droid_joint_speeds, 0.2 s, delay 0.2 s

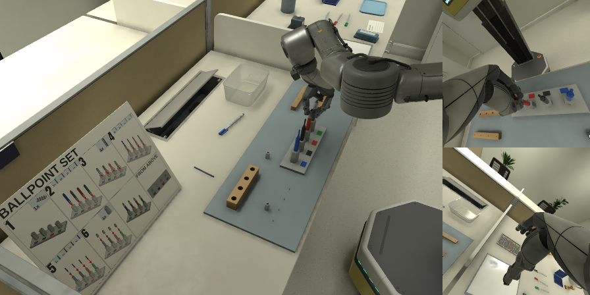R joints 63 76 -30 103 -105 89 -143, 605 -319 417, 0 0 -100, 100 0 0, 104, tips 9 -10 133, 25 112 135, 7 113 135, -11 113 131. L joints 74 50 -76 99 113 -84 -98, 570 169 136, 15 5 -99, 92 37 16, 4, tips 17 -40 134, 26 -59 135, 6 -61 135, -11 -47 60. Torso joints 714. Base. Camera 394 1125 865, 33 -65 -69, -89 -46 1

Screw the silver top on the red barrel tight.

[0.04, 0.00, 0.00, -0.02, 0.01, 0.03, -0.01, 0.00, 0.000, 0.000, 0.000, 0.000, 0.000, 0.000, 0.000, 0.000, 0.000, 0.000, 0.000, 0.000, 0.17, -0.11, -0.25, 0.32, -0.53, -0.46, -1.60, 1.00, 0.000, 0.000, -0.005, 0.000, 0.000, 0.000, 0.000, 0.000, 0.000, 0.000, 0.000, 0.000, -0.017, 0.000, 0.000, 0.00]
